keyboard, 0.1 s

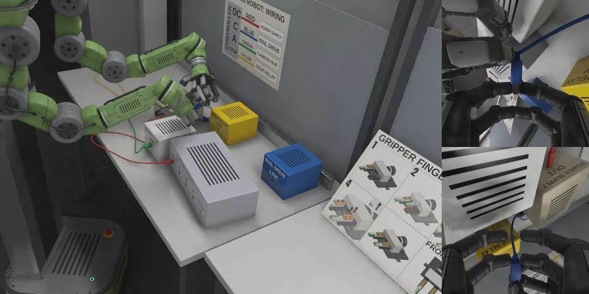R -59 783 1328, 28 68 68, -48 -51 71, 14, tips 19 -17 129, 18 14 128, -18 13 128, -18 -14 128. L 7 739 1319, 27 53 -80, 51 63 59, 3, tips 19 9 131, 18 -9 129, -18 -5 130, -18 6 129. Base. Camera 1726, 4 57 82, 100 -7 0

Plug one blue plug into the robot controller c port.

R> f1 z6 index 0 1 1 middle 0 1 1 ring 0 -1 1 L> x3
